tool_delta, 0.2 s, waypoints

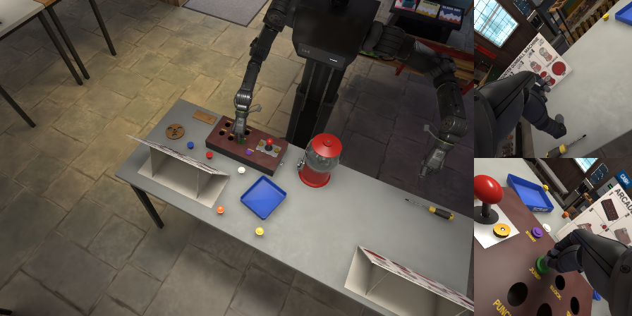R 24 1199 881, -1 100 -3, -23 -3 -97, 0, tips 13 37 104, 20 41 105, 6 41 105, -8 34 50, -17 33 46. L 724 1019 592, 0 100 0, 48 0 88, 33, tips 13 -8 92, 13 -70 93, 5 -37 62, -8 -34 55, -18 -33 50. Base. Camera 2090, 0 84 54, 100 0 0

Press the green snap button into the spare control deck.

R500500506t501513494i498493497m499494497r500501498l500501498 L500500500500500500501t500500500i500501500m500500500r500500500l500500500 B500500500
